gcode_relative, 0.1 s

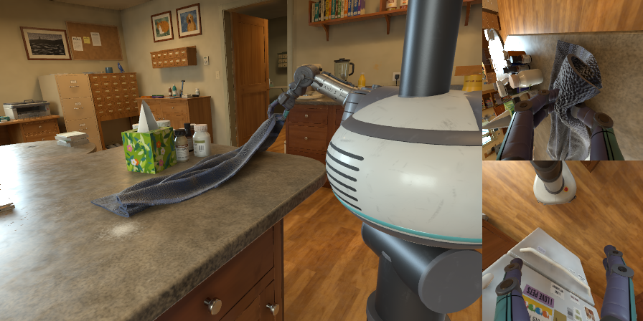R 270 55 1098, 0 0 -100, 0 100 0, 83, tips 0 -50 96, 8 49 97, -8 49 97. L -63 602 1057, -49 47 -74, 53 -52 -68, 2, tips 0 7 95, 8 -7 95, -8 -7 95. Camera -282 -329 1197, 11 95 -28, 99 -13 -5

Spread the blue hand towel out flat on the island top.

T2 G91 G1 X1.5 Y-1.8 Z0.9 A0.0 B0.0 C0.0 S0.0
